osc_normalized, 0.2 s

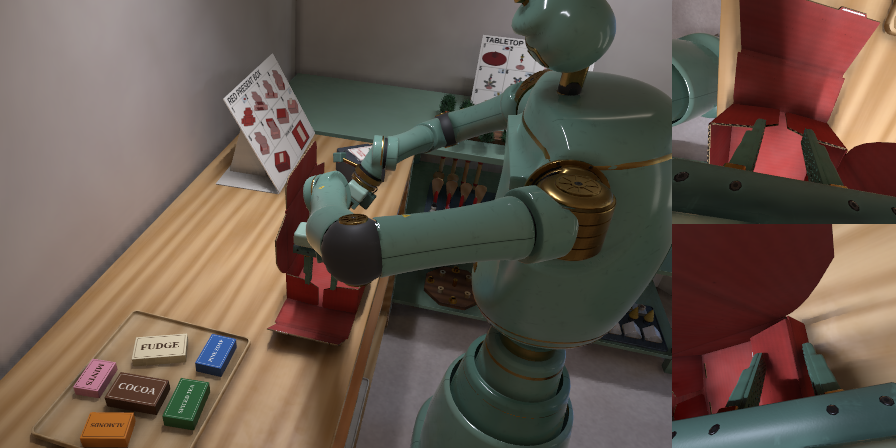R 487 -101 872, 46 25 -85, -2 -96 -30, 44. L 456 123 879, 2 -1 -100, 100 -1 2, 43. Base. Camera 255 945 1597, 17 -81 -56, -97 -25 5

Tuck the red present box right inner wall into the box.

[0.033, 0.003, -0.057, -0.286, -0.003, 0.000, 0.37, 0.000, 0.000, 0.000, 0.000, 0.000, 0.000, 0.18, 0.000, 0.000, 0.000]
